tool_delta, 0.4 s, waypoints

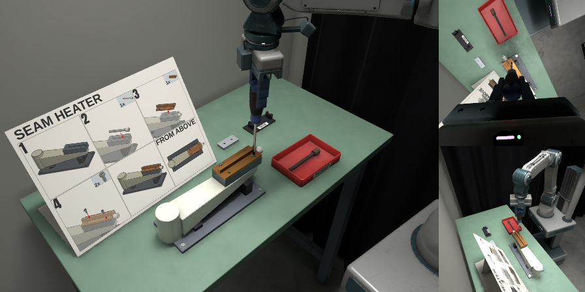R 77 456 682, 0 100 0, 27 0 -96, 31. Camera 730, -1 66 76, 100 1 0

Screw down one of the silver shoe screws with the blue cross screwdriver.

R501498498500500501490
